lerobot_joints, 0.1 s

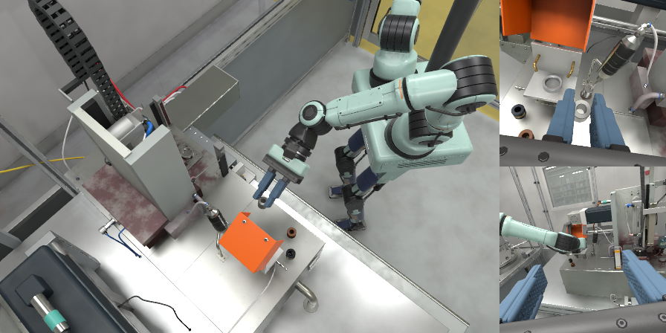R joints -60 -47 -26 130 20 30 126, 240 -88 325, 47 88 -7, 88 -47 0, 94. L joints -7 3 -7 118 78 -50 110, 452 383 134, 60 64 -48, 72 -69 -1, 22. Torso joints 341. Camera 465 737 955, 2 -47 -88, -100 6 -5
{"right_j1.pos": -60.1, "right_j2.pos": -47.2, "right_j3.pos": -25.7, "right_j4.pos": 130.3, "right_j5.pos": 19.6, "right_j6.pos": 30.3, "right_j7.pos": 125.8, "right_grip.pos": 100, "left_j1.pos": -7.2, "left_j2.pos": 2.8, "left_j3.pos": -7.3, "left_j4.pos": 118.0, "left_j5.pos": 78.0, "left_j6.pos": -49.8, "left_j7.pos": 109.8, "left_grip.pos": 24, "t1.pos": 340.5}

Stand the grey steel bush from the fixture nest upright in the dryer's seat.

{"right_j1.pos": -60.1, "right_j2.pos": -47.2, "right_j3.pos": -25.7, "right_j4.pos": 130.3, "right_j5.pos": 19.6, "right_j6.pos": 30.3, "right_j7.pos": 125.8, "right_grip.pos": 100, "left_j1.pos": -3.1, "left_j2.pos": 3.2, "left_j3.pos": -11.0, "left_j4.pos": 121.8, "left_j5.pos": 68.3, "left_j6.pos": -48.2, "left_j7.pos": 119.8, "left_grip.pos": 0, "t1.pos": 340.5}
